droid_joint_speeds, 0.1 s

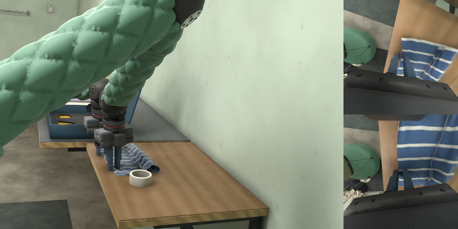R joints 127 -1 -120 110 -63 52 170, 566 235 13, 6 0 -100, 97 23 6, 14. L joints 91 74 -86 133 89 -92 -31, 563 364 13, 6 0 -100, 100 -1 6, 15. Torso joints 489. Camera 215 -846 476, 43 87 -24, 90 -41 11

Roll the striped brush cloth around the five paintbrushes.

[-0.01, 0.01, 0.01, -0.01, 0.01, 0.00, -0.02, 0.89, 0.00, -0.01, 0.00, -0.02, 0.00, -0.01, -0.02, 0.89, 0.000]
